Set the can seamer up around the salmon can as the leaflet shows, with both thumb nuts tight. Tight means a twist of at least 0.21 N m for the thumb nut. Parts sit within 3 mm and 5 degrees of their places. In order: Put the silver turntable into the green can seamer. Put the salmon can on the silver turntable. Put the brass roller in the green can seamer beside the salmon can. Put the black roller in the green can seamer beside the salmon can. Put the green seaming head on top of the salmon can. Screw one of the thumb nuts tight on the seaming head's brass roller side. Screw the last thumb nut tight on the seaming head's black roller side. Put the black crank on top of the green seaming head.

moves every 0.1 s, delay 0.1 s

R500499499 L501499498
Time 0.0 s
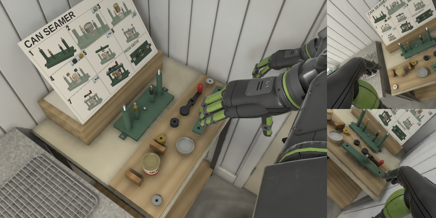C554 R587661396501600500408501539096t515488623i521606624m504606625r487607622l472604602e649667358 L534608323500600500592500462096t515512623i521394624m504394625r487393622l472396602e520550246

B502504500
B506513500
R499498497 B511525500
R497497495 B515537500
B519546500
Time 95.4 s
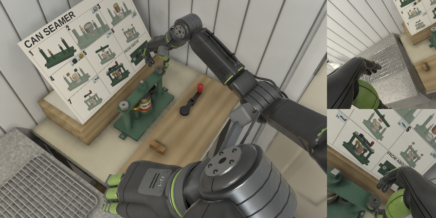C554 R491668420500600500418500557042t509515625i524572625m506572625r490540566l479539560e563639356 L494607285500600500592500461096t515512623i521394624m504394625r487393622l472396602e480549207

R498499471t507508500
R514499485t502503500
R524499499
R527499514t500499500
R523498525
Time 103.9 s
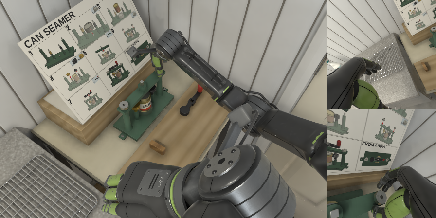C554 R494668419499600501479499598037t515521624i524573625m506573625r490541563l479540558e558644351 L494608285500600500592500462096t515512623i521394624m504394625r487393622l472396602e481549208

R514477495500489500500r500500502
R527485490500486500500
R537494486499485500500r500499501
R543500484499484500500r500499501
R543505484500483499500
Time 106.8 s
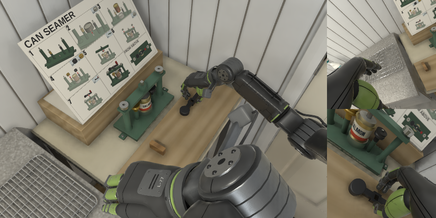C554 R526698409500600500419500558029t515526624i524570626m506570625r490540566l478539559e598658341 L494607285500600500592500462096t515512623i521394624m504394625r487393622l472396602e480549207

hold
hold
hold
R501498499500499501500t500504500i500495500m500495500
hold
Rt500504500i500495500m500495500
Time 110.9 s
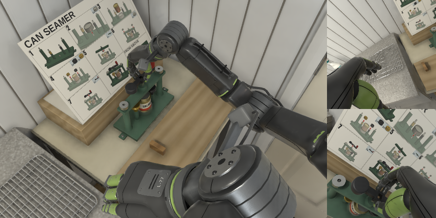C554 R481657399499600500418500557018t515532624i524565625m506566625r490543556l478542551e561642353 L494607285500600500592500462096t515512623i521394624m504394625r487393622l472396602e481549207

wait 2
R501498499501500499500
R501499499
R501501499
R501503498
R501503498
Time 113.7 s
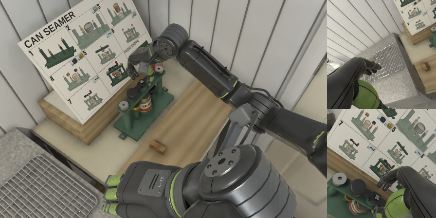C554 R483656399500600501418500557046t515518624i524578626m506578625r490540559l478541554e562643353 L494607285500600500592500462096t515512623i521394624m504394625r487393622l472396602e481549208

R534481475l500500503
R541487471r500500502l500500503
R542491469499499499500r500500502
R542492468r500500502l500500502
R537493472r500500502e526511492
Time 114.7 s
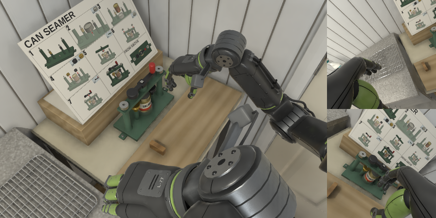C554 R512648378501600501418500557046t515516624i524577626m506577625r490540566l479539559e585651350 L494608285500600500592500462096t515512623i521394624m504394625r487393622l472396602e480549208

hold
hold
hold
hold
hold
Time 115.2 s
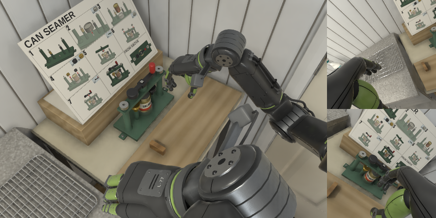C554 R512648378501600500418500557046t515516624i524577626m506577625r490540566l479539559e585651351 L494607285500600500592500462096t515512623i521394624m504394625r487393622l472396602e480549208

hold
hold
hold
hold
hold
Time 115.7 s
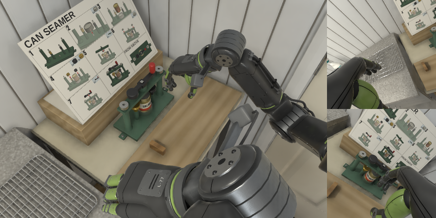C554 R512648378501600500418500557046t515516624i524577626m506577625r490540566l479539559e585651351 L494607285500600500592500462096t515512623i521394624m504394625r487393622l472396602e480549208

done
